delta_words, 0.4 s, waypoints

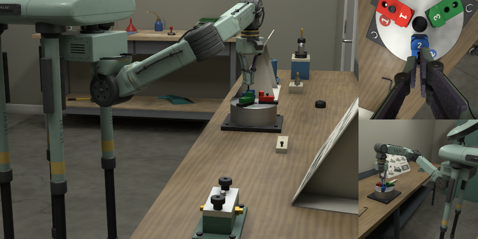R 243 340 2004, 0 100 0, -95 0 -31, 4. Base. Camera 492, 0 23 97, 100 1 0

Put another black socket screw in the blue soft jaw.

R down 13 tipaway 0 close 4 B500500500
